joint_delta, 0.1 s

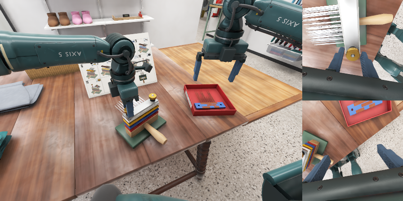R joints 112 64 -95 100 -78 102 56, 441 -342 242, 0 0 -100, -34 -94 0, 110. L joints 106 5 -104 81 -72 81 -9, 455 -41 158, 0 0 -100, -99 -15 0, 38. Torso joints 329. Base. Camera 110 -24 488, 73 -21 -65, -28 -96 0

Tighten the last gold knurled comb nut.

L515495480499521486784500 B500500500
